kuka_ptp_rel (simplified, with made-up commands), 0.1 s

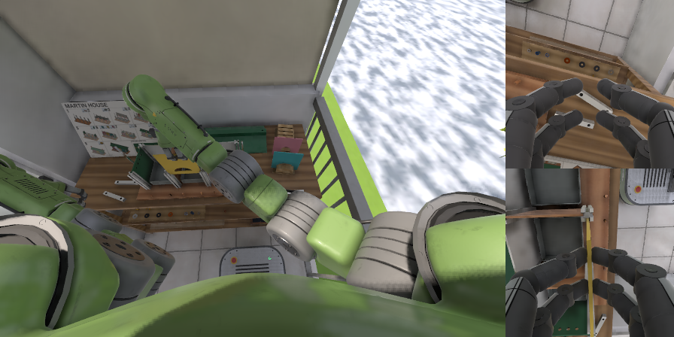R joints -48 50 28 33 122 147 -11, 479 249 298, -2 0 -100, -100 0 2, 0, tips 18 -7 145, 18 7 146, -18 7 146, -18 -7 146. L joints 60 13 60 37 125 141 -11, 334 642 216, 0 0 -100, -24 97 0, 13, tips 19 14 146, 18 -15 146, -18 -14 146, -18 15 147. Torso joints 774. Base. Camera 100 1 824, 50 -3 -86, -5 -100 0

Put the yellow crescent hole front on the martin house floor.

R: PTP_REL {A1 -0.08, A2 -0.70, A3 -1.94, A4 1.62, A5 1.65, A6 -2.14, A7 1.72}
L: GRIP(13.2)
